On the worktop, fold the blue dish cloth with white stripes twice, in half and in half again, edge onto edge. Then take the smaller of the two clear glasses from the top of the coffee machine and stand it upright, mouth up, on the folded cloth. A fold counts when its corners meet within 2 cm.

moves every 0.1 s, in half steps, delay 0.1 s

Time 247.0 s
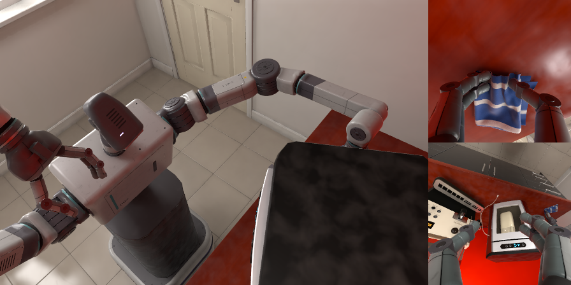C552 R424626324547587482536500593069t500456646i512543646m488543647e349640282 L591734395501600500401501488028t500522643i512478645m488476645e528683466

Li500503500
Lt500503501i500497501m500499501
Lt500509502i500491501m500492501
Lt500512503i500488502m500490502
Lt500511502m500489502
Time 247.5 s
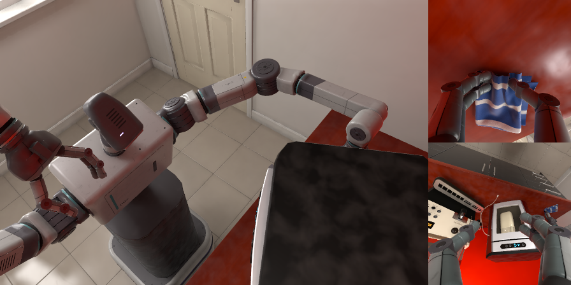C552 R424626324547586482536500593069t500456646i512543646m488543647e349640282 L591734395501600500401501488032t500525644i512476646m488476645e528683466

Lt500509501m500491502
Lm500492501
Lt500504500
Li500499500m500494501
L498496500t500501500
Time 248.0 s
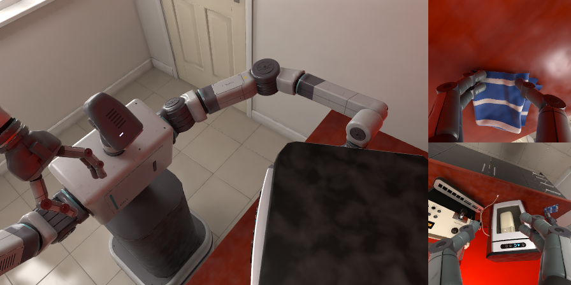C552 R424626323547586482536500593069t500456646i512543646m488543647e349640282 L591734395501600500401501488050t500535646i512469647m488468646e528683466

L496492500t500499500i500502500m500499501
L496488500t500495499i500505499m500504500
L496480500t500491499i500507499m500508499
L496466500t500491499i500506499m500508499
L496454502t500502500i500495500m500498500
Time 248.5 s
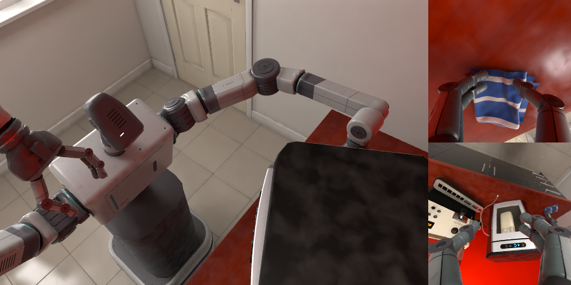C552 R424626324547587482536500593069t500456646i512543646m488543647e349640282 L591731395501600500401501488040t500530645i512474646m488472646e528682466

L491454513496498498500t500505501
L488458525492496499500e489494531
L482464544486492497500e479502554
L477470556482490498500
L476476562480488498500
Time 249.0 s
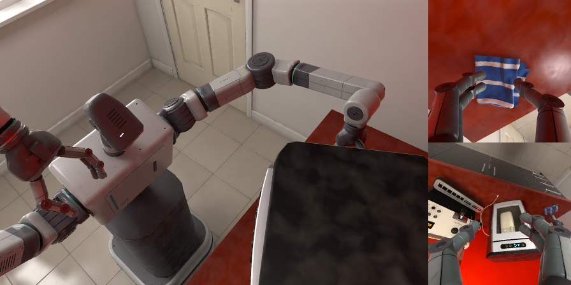C552 R424626323547587482536500593069t500456646i512543646m488543647e350640282 L588721402503600492401502484047t500533646i512468646m488469646e525680473

L475476560480490498500
L477478554482490498500
L482482544486492497500
L490490523
hold
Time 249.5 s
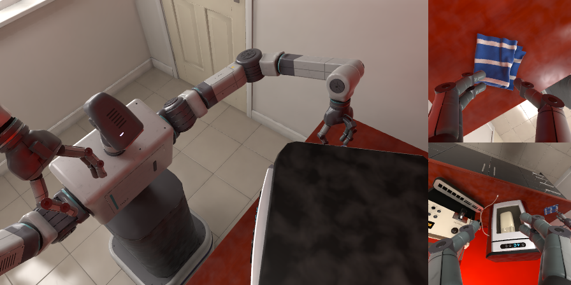C552 R424625324547586482536500593069t500456646i512543646m488543647e350640282 L584717415507597477403501475047t500533646i512468646m488468646e516688491

hold
hold
L512502479508504499500t500504500i500496500m500496500
L530508457516508499500t500507500i500494500m500493500
L541514442522512498500
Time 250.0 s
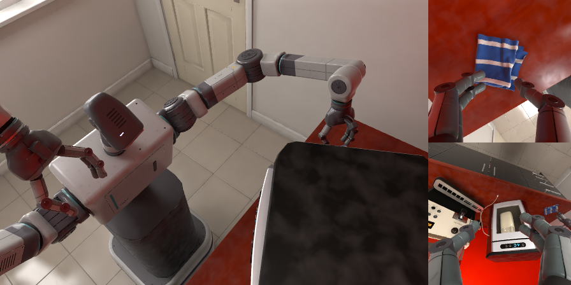C552 R424625324547586482536500593069t500456646i512543646m488543647e350640282 L586717413506598480403502477051t500535646i512466646m488467646e517688490

L543516442524512498500
L539516442524512498500t500501500e535464402
L532514451520510498500
L517512470512506497500
L507516485506504497500
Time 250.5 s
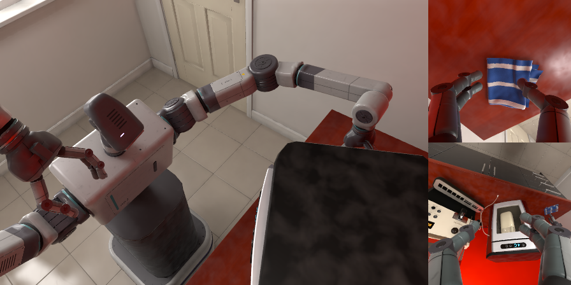C552 R424626323547587482536500593069t500456646i512543646m488543647e350640282 L596722399505600499401505488060t500539646i512463646m488462646e527679467

L502516496
L498518498
L498518498
L498516498
L496516498
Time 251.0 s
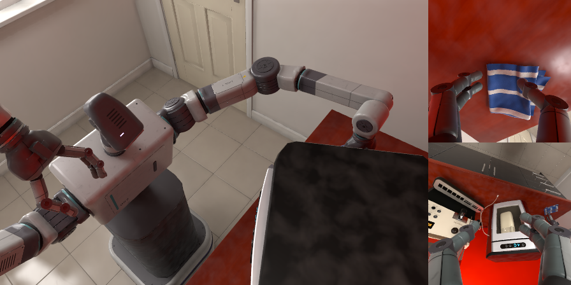C552 R424626324547587482536500593069t500456646i512543646m488543647e350640282 L597728398506600501401506489060t500539646i512463646m488462646e528680465

L496518500
L496516502
L498514500
hold
L496500498
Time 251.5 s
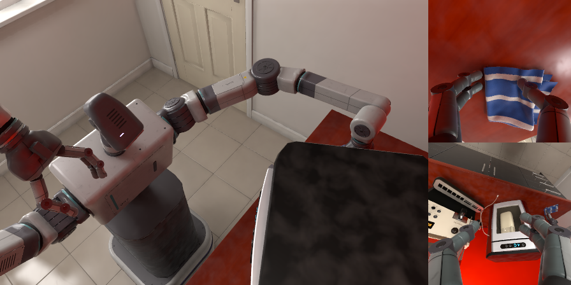C552 R424626324547587482536500593069t500456646i512543646m488543647e350640282 L597733398506600500401506489060t500539646i512463646m488462646e528682465

L496500500
hold
Lt500497500i500502500m500503500
L494498501t500492500i500508500m500508500
L490500501502500498500t500488500i500512500m500512500
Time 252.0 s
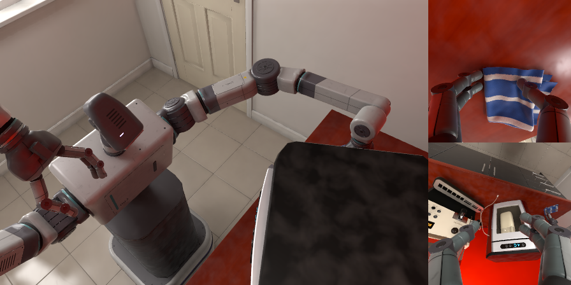C552 R424626324547587482536500593069t500456646i512543646m488543647e350640282 L597733397506600500401506489057t500538645i512463646m488463646e528682465

L488500499502500496500t500488500i500511500m500512500
L488500499t500490498i500507499m500508499
L488500499500500496500t500480493i500515496m500515496
L488500499t500476491i500519495m500519494
L490498499500500496500t500484495i500514497m500514497
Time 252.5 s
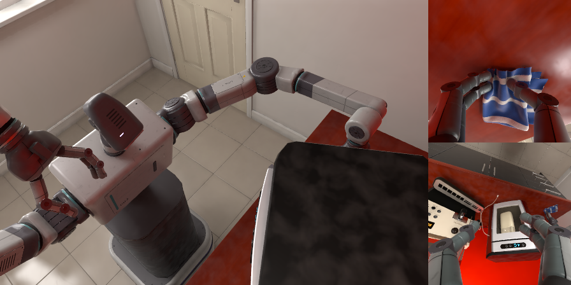C552 R424626323547587482536500593069t500456646i512543646m488543647e350640282 L594733397508600501401508489017t500516641i512481644m488481644e527682467

L490496499t500496501i500505500m500506500
Lt500503504i500500502m500501502
Lt500504504i500498502m500500501
Lt500504503i500498502m500500501
hold
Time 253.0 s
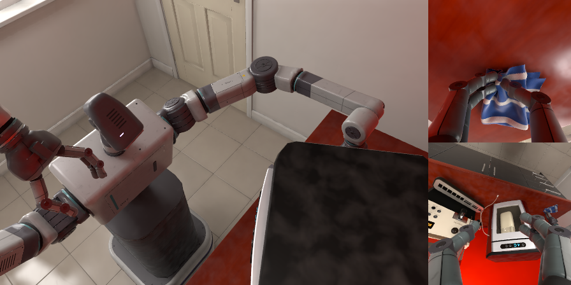C552 R424626324547586482536500593069t500456646i512543646m488543647e350640282 L593733397510600501401510489004t500510642i512489644m488488645e527682469

Lt500503501m500499501
Lt500503502i500499501
Lm500499501
L498498500499500510500i500499501m500499501
L500500502499500516500t500502501
